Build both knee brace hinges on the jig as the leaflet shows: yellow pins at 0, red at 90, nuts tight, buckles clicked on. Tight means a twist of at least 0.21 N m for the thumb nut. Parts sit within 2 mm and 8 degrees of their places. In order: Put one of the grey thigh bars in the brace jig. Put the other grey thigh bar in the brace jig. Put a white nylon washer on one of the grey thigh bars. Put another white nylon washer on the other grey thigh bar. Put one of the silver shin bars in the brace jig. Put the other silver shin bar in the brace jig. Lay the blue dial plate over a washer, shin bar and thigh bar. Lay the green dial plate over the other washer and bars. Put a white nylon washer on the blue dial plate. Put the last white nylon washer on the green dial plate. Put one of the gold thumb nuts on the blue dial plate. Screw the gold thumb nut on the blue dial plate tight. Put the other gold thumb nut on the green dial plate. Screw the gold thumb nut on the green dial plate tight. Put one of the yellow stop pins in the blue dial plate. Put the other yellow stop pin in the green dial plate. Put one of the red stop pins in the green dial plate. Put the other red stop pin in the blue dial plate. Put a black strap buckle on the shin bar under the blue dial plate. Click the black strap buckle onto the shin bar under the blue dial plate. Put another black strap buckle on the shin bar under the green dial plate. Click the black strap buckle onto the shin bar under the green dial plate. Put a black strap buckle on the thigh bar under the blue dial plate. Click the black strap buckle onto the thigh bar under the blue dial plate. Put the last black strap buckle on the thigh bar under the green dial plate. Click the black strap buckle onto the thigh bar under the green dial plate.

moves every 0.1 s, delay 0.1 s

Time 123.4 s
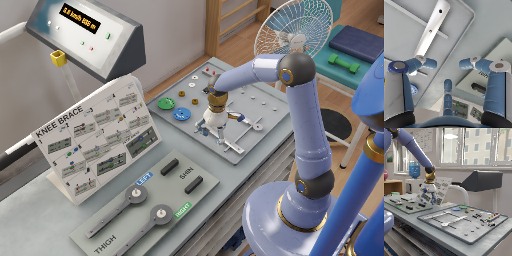C546 R522764495499600500435499424046t500469633i527516632m473516632e568651447

R523504538500501499500
R524504538
R524504538
R524504537
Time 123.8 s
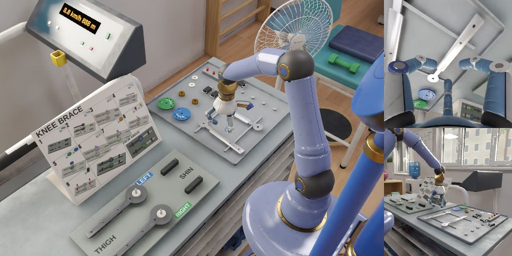C546 R532766512500600499435500424046t500469633i527516632m473516632e570655456

R525505537
R524505537
R520506531
R517507524
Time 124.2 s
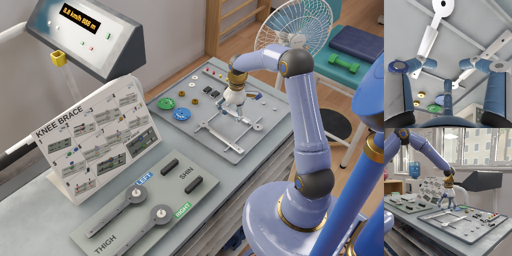C546 R542768528500600499435500424046t500469633i527516632m473516632e573660465

R514508518501501500500
R511509513
R508510509
R507509507
